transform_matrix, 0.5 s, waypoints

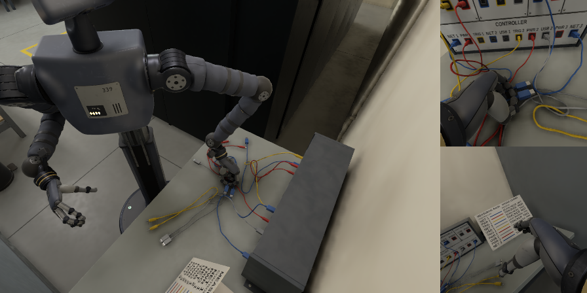R 315 -116 242, 22 86 -46, 97 -14 20, 96, tips 15 -12 123, 21 106 124, 4 106 125, -13 107 122, -28 104 102. L 211 396 8, 46 -24 -85, -47 -88 0, 0, tips 17 -38 107, 19 -53 109, 6 -44 63, -10 -42 57, -22 -41 51. Base. Camera 749 209 979, -62 16 -77, 22 98 3
right matrix: -0.106 0.970 0.217 0.315 0.489 -0.140 0.861 -0.116 0.866 0.197 -0.460 0.242; gripper: 0.096; thumb: 0.015 -0.012 0.123; index: 0.021 0.106 0.124; middle: 0.004 0.106 0.125; ring: -0.013 0.107 0.122; little: -0.028 0.104 0.102
left matrix: 0.755 -0.467 0.460 0.211 -0.401 -0.884 -0.240 0.396 0.519 -0.004 -0.855 0.008; gripper: 0.000; thumb: 0.017 -0.038 0.107; index: 0.019 -0.053 0.109; middle: 0.006 -0.044 0.063; ring: -0.010 -0.042 0.057; little: -0.022 -0.041 0.051
base: 0.000 0.000 0.000

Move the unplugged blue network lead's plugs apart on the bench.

left matrix: 0.755 -0.468 0.460 0.209 -0.401 -0.884 -0.241 0.392 0.520 -0.002 -0.854 0.014; thumb: 0.019 -0.052 0.099; index: 0.022 -0.040 0.100; middle: 0.006 -0.045 0.061; ring: -0.010 -0.044 0.055; little: -0.022 -0.042 0.050
